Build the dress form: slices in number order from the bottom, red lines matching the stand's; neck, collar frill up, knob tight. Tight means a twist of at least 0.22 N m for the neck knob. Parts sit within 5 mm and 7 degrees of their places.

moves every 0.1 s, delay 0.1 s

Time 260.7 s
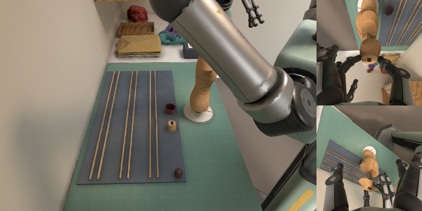C542 R576585469500600500564500423126t500424645i523602630m500574647r477602629e652516477 L549593447499589546400495507037t500529645i523422645m500474646r477423645e507532353

hold
L501500499m500512497
L502504499
L502508499500500499500
L501511499
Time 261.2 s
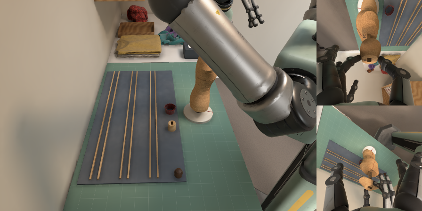C542 R576585469500600500564500423126t500424645i523602630m500574647r477602629e652516477 L549593447500589546400496508038t500530645i523423645m500474646r477423645e506532354

L500513499
L501514498
L501513498
L501513499
L501514499
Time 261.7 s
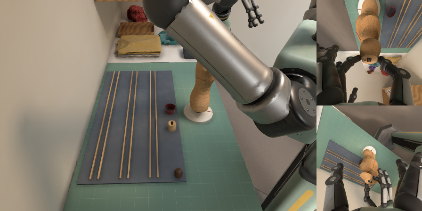C542 R576585469500600500564500423126t500424645i523602630m500574647r477602629e652516477 L549601447500589546400496508038t500529645i523423645m500474646r477423645e504536356

L500514499
L500514499
L500514499e498504503
L500514499
L500512499
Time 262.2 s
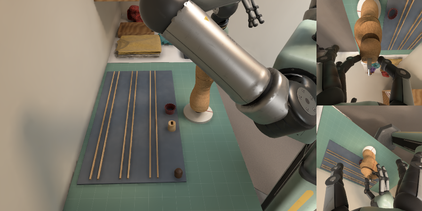C542 R576584469500600500564500423126t500424645i523602630m500574647r477602629e652516477 L549609447500589546400496508038t500529645i523423645m500474646r477423645e502539358

L500509499r500499500
L500505499
hold
Lt500492498m500514496
Lt500490498m500516496
Lt500492498m500513496
L500500499t500497499m500504499
L500499499t500501500m500499500
hold
L501497498t500501500
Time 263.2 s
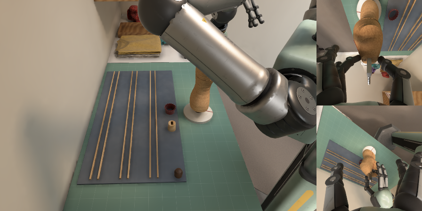C542 R576585469500600500564500423126t500424645i523602630m500574647r477602629e652516477 L549613447500589546400496508040t500530644i523423645m500472646r477422645e501540359

L501492492499500500500t500502500m500499500
L501486485497500500500t500504500i500498499m500497500r500498499
L501483479496500500500t500507500i500491495m500493500r500491495
L500483474495499500500t500507500i500486493m500492500r500486492
L500486472495500500500i500482489r500486492
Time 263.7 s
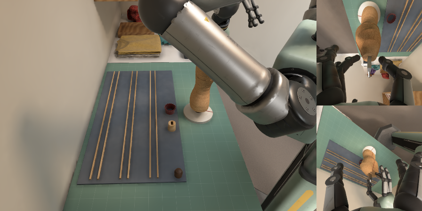C542 R576585469500600500564500423126t500424645i523602630m500574647r477602629e652516477 L549608441500591542400497508047t500533645i523420644m500469646r477420644e502538354

L500488473495500500500i500486491r500488492
L499487482i500490492r500490492
L496484491499501500500i500493495r500491493e504493486
L490476493500502500500e509487474
L482468490502502500500i500498498e507490466
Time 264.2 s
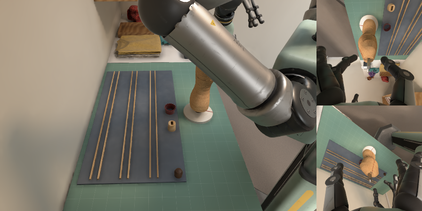C542 R576584468500600500564500423126t500424645i523602630m500574647r477602629e652516477 L549601431500593537400497508057t500538644i523401632m500463646r477403633e503534345

L473467485503503499500e500500463
L466475481502503499500i500499499
L465493481502503499500i500498498
L470512484502502500500
L475530487503502500500i500496496
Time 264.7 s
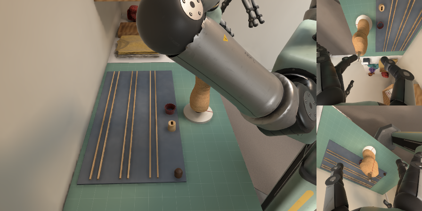C542 R576584468500600500564500423126t500424645i523602630m500574647r477602629e652516477 L533587423504591541401498514057t500538644i523400632m500463646r477398629e502535326

L481541490503503500500i500496496
L485547491503503500500e487530482
L487548492503503499500e487533485
L489548493503503499500e487536488
L490549494503503499500
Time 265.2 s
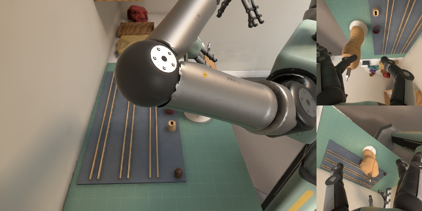C542 R576584468500600500564500423126t500424645i523602630m500574647r477602629e652516477 L522610418507589545402499519057t500538644i523401632m500463646r477398629e494552315

L491549495503503499500
L492549495503503499500
L493549495503503499500
L494548496503503500500e497527490
L493550496503503500500e499525493
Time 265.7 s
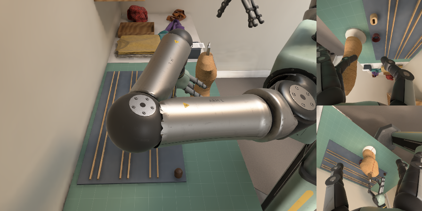C542 R576584468500600500564500423126t500424645i523602630m500574647r477602629e652516477 L516637415512587549403500524057t500538644i523401632m500463646r477398629e490571309

L493548497503502499500
L494547496503502499500
L495542497503502499500
L497530498
L498518498501501500500
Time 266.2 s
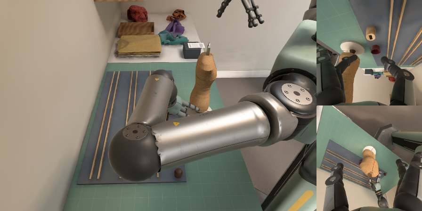C542 R576584468500600500564500423126t500424645i523602630m500574647r477602629e652517477 L513664414516584552404500529057t500538644i523401632m500463646r477398629e489585305

L500507499
L501502500
hold
hold
hold
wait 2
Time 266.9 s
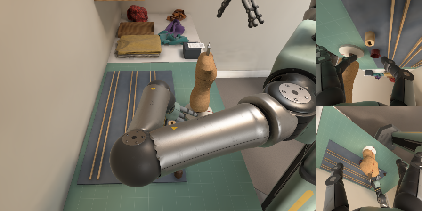C542 R576584468500600500564500423126t500424645i523602630m500574647r477602629e652517477 L512669413516584552405500530057t500538644i523401632m500463646r477398629e489588304

L501498501
hold
L501499500
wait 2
L501505501
L502512502
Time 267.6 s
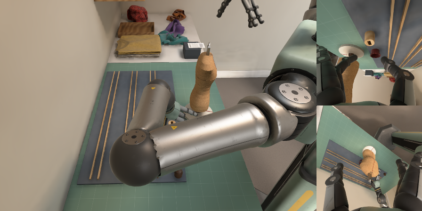C542 R576584468500600500564500423126t500424645i523602630m500574647r477602629e652516477 L512669414516584553405500530057t500538644i523401632m500463646r477398629e489588305

L503522504500499500500e496507511
L504530507
L503531508500499500500
L504528507
L503520505
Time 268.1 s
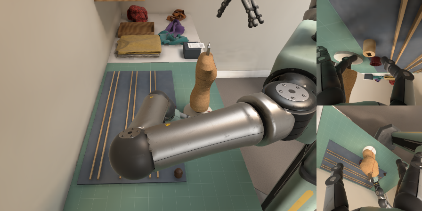C542 R576585469500600500564500423126t500424645i523602630m500574647r477602629e652517477 L513683417516584552404500529057t500538644i523401632m500463646r477398629e487593311

L502513503
hold
L501501500
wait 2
L501500500t500497500i500497497m500503500
L501501500t500493500m500507500
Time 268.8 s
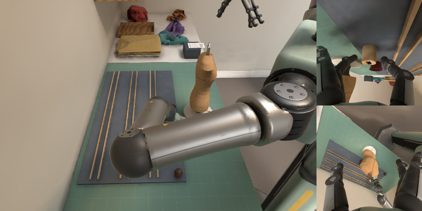C542 R576584468500600500564500423126t500424645i523602630m500574647r477602629e652517477 L514688418516584552404500529057t500538644i523401632m500463646r477398629e486596314

Lt500490500m500510500
Lt500488500m500512500
Lt500489500m500511500
Lt500497500m500505499
Lt500493499i500499499m500511497r500504503
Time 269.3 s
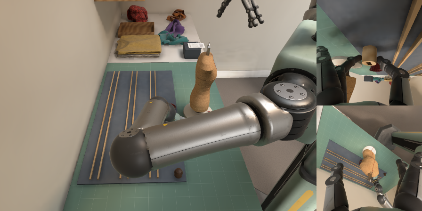C542 R576584468500600500564500423126t500424645i523602630m500574647r477602629e652517477 L514689418516584552404500529033t500526645i523401633m500476647r477398629e486597314

Lt500489497i500502502m500518494r500506505
Lt500488496i500505504m500518494r500506505
Lt500486496i500505504m500519494r500506505
Li500505504r500506505
Li500505503r500507505
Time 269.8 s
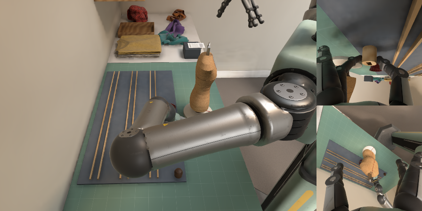C542 R576584468500600500564500423126t500424645i523602630m500574647r477602629e652517477 L514689418516584552404500529030t500525645i523407637m500477646r477405635e486597314

L501493499r500507504
L501484499i500503502
L501471500i500505503r500505503
L502459500r500507504e500478496
L503451500
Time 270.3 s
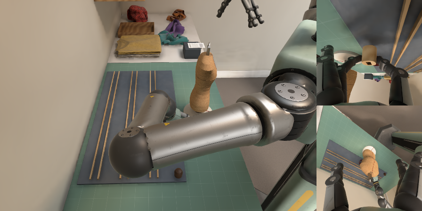C542 R576584468500600500564500423126t500424645i523602630m500574647r477602629e652517477 L514680418516584553404500529030t500525645i523413641m500477646r477414641e487594312

L503448501499502500500
L504447502i500502501r500503501
L505448503500502500500
L505448503500502500500i500502501r500502501e503474501
L505448503499502500500
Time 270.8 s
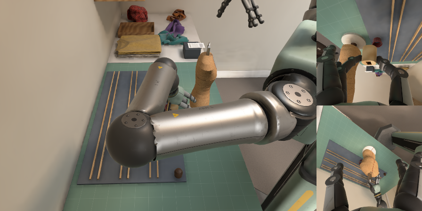C542 R576584468500600500564500423126t500424645i523602630m500574647r477602629e652517477 L515652419517584552405500531030t500525645i523417643m500477646r477421644e488581310

L506447503500502500500
L506448503500502500500i500502501r500502500
L505447503500502500500
L505448504500502500500e506474507
L506448505500502500500e506473507
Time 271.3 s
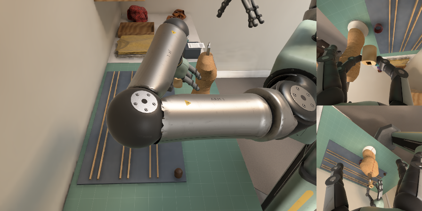C542 R576584468500600500564500423126t500424645i523602630m500574647r477602629e652517477 L518623421519583552406500534030t500525645i523419644m500477646r477423645e490568310

L509449506500502500500e506474510
L513452509499502500500
L518454514500502500500
L525462520500502500500
L530470524500502500500
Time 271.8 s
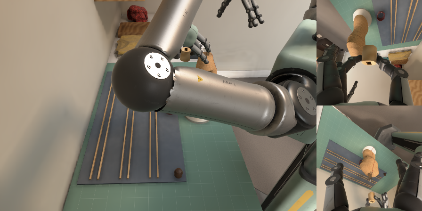C542 R576584468500600500564500423126t500424645i523602630m500574647r477602629e652516477 L524596427521584551407500538030t500525645i523419644m500477646r477423645e493553317

L534480528
L537488530500501500500e507480537
L537496529500502500500e508483537
L533501526
L524501519
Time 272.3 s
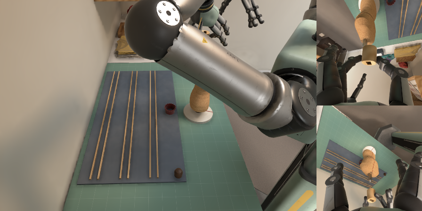C542 R576585469500600500564500423126t500424645i523602630m500574647r477602629e652516477 L541589441522584550408500540030t500525645i523419644m500477646r477423645e497541336

L515501511
L508500504
hold
hold
hold
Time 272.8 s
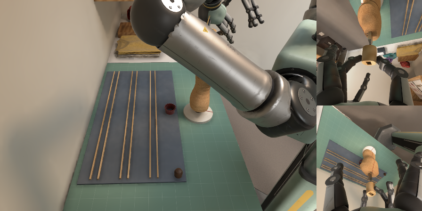C542 R576585469500600500564500423126t500424645i523602630m500574647r477602629e652516477 L549589447522584550408500540030t500525645i523419644m500477646r477423645e499539345

hold
hold
L500500499
L500500498
hold
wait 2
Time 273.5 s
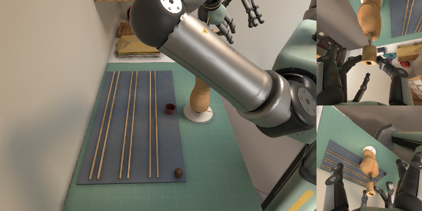C542 R576585469500600500564500423126t500424645i523602630m500574647r477602629e652516477 L549590447522584550409500540030t500525645i523419644m500477646r477423645e499540344

L502500500501498500500
L502500501501496500500
L502500501500495500500
L502501501500496500500
L501505500
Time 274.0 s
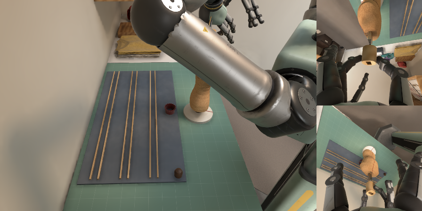C542 R576585469500600500564500423126t500424645i523602630m500574647r477602629e652516477 L549590448519583551406500535030t500525645i523419644m500477646r477423645e499539345

L500509499500499500500
L500512499
L500514499
L501515498
L501515499
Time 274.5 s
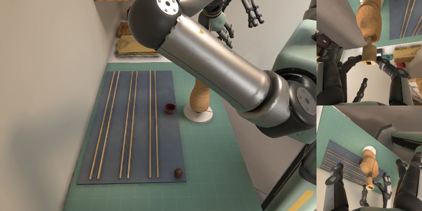C542 R576585469500600500564500423126t500424645i523602630m500574647r477602629e652516477 L549596448519584552406500534030t500525645i523419644m500477646r477423645e498541346

L501515499
L500514499e498504501
L500513499
L501510499
L501506499
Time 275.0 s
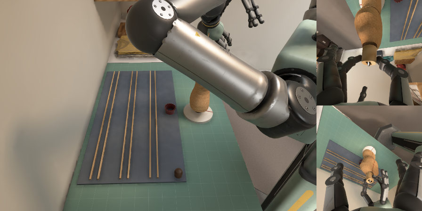C542 R576585469500600500564500423126t500424645i523602630m500574647r477602629e652516477 L549604448519584552406500534030t500525645i523419644m500477646r477423645e496544347

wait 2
L500499499t500491497i500501500m500515496
Lt500497499m500505499
L501498499t500501500i500499500m500499500
L501497498i500499500
L499494494t500501500
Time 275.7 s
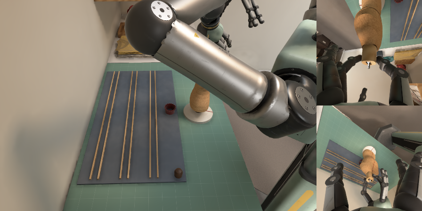C542 R576585469500600500564500423126t500424645i523602630m500574647r477602629e652516477 L549605448519584552406500534032t500525645i523419644m500476647r477423645e496545347

L497491488t500501500m500500499
L494486478t500503500i500498499m500497500r500497499
L490483468t500507500i500491495m500493500r500490495
L486487461t500510500i500489493m500490500r500486493
L482497459t500512500i500490493m500489500r500483490
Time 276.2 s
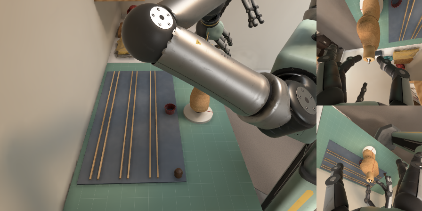C542 R576585469500600500564500423126t500424645i523602630m500574647r477602629e653516477 L546599439519583552406500534038t500529645i523416643m500473646r477420644e495545337

L479512468500503500500t500512500i500492494m500489500r500485490e496518462
L478526482499508500500t500513500i500490492m500488500r500489492
L478534497499512500500t500513500i500491493m500488500
L478539508500515500500t500509500r500497497
L481541514500517500500i500497497r500499499
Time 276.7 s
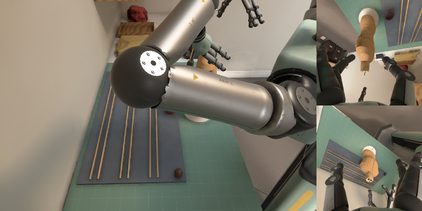C542 R576584468500600500564500423126t500424645i523602630m500574647r477602629e652516477 L534608426524583549410500544072t500545645i523401632m500456647r477399631e491556320

L482541515500517500500i500499499r500499499
L483541516500517501500e492515523
L483541516501517501500e494512526
L482540516501517501500
L482540516500517500500
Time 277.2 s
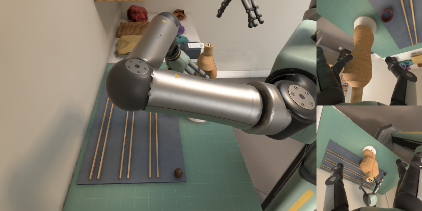C542 R576584468500600500564500423126t500424645i523602630m500574647r477602629e653516477 L524631434539584539429500570081t500550645i523397629m500451647r477398629e486566331

L482540516500517500500
L483541516501516501500
L483540516501516501500
L483540516500517501500
L483538515500516501500
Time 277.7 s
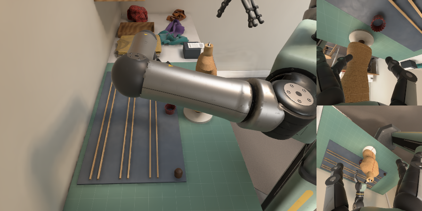C542 R576585469500600500564500423126t500424645i523602630m500574647r477602629e653516477 L514654443549584524455500590081t500550645i523397629m500451647r477398629e486573351

L485535513501514500500
L490525510501508500500
L494515505500503501500
L497506501
hold
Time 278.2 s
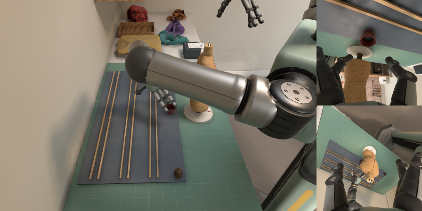C542 R576585469500600500564500423126t500424645i523602630m500574647r477602629e653516477 L507671449553584514475500597081t500550645i523397629m500451647r477398629e490579370

hold
hold
L502505499
L504512498
L506522497
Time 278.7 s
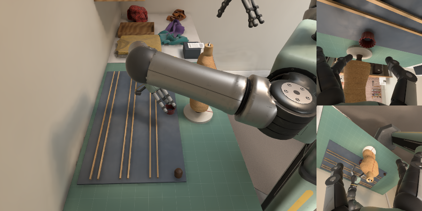C542 R576585469500600500564500423126t500424645i523602630m500574647r477602629e653516477 L507672450553584514475500597081t500550645i523397629m500451647r477398629e490579370

L508531497
L509532497
L508528499
L506520500
L505513500
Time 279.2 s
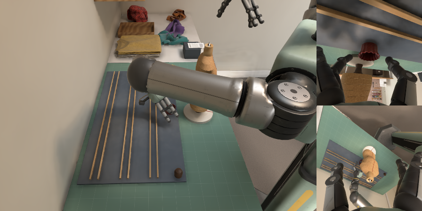C542 R576585469500600500564500423126t500424645i523602630m500574647r477602629e653516477 L511687449553584513475500597081t500550645i523397629m500451647r477398629e490589372

L504506499
hold
hold
hold
hold
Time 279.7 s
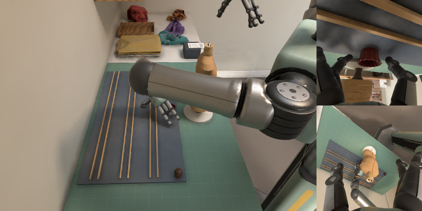C542 R576585469500600500564500423126t500424645i523602630m500574647r477602629e653516477 L512691449553584514475500597081t500550645i523397629m500451647r477398629e491591372

Lt500498500m500502500
L501500499t500494500m500505500
L502501499t500491500m500509500
L503501499t500490500m500511500
L502500499t500492500m500512500
Lt500493500m500512500
Lt500492500m500511500
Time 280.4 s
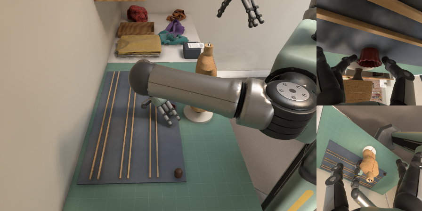C542 R576585469500600500564500423126t500424645i523602630m500574647r477602629e653516477 L513692449553584514475500597058t500540645i523397629m500464647r477398629e491591373

Lt500490500m500505500
Lt500495500m500504500
Lt500499499m500504499
Lt500497499i500503503m500511498r500503503
Lt500493498i500506505m500516496r500506505
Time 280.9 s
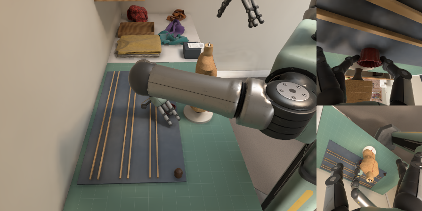C542 R576585469500600500564500423126t500424645i523602630m500574647r477602629e653516477 L513692449553584514475500597046t500535645i523397629m500470647r477398629e491591372

Lt500491498i500506505m500516496r500506505
Lt500489498i500506505r500506505
Li500506505m500515496r500506505
L501498499i500506505r500506505
L501492499i500506504r500506504e500493501
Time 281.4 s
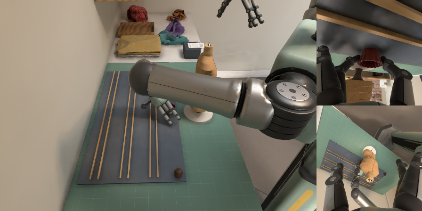C542 R576585469500600500564500423126t500424645i523602630m500574647r477602629e653516477 L513692449553584514475500597044t500534645i523406636m500473646r477406636e491591372

L500484499
L501471498500499500500i500503502r500503502
L502459495500497500500i500505503r500504502
L503453490500492500500
L504450485500488500500
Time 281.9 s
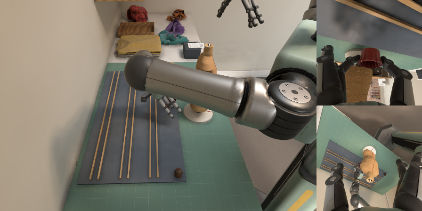C542 R576585469500600500564499423126t500424645i523602630m500574647r477602629e653517477 L513677448552584516471500596044t500534645i523413641m500473646r477413641e489584368

L506451480500487500500i500502501r500504502
L507452477500487499500i500502501r500505502
L507453476500486499500e497483454
L507453476500486500500i500502501r500504502e501481457
L508453476500487500500
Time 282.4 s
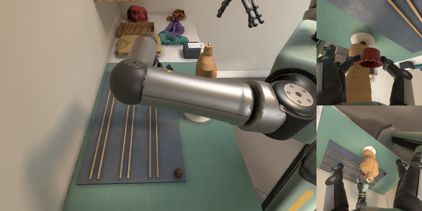C542 R576584468500600500564499423126t500424645i523602630m500574647r477602629e653517477 L516651437546584530447499585044t500534645i523416643m500473646r477420644e485573343

L509453476500487499500
L508454477499486499500
L508453477499486500500
L509452478500486500500i500502501r500501500
L509452478500486500500
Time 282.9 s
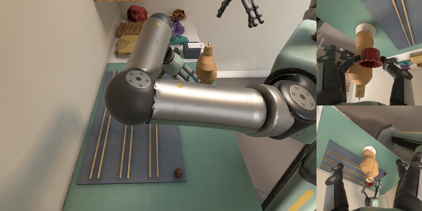C542 R576584468500600500564500423126t500424645i523602630m500574647r477602629e653516477 L519628426537584540428499569044t500534645i523418643m500473646r477421645e488566321

L510452479499487499500e513483475
L510452481499487499500
L511452484499487500500
L512454489500487500500
L515461504500487500500
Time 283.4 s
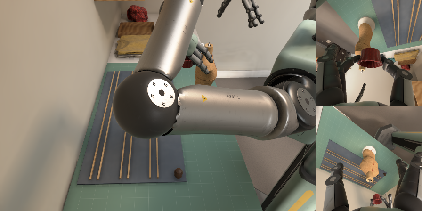C542 R576584468500600500564500423126t500424645i523602630m500574647r477602629e652516477 L523601415526584548412500548044t500534645i523419644m500473646r477422645e494558307

L519472519499488500500
L525483531499488500500e503472534
L529492538500488500500e504472541
L530498540501487500500e506473547
L531500539501487500500
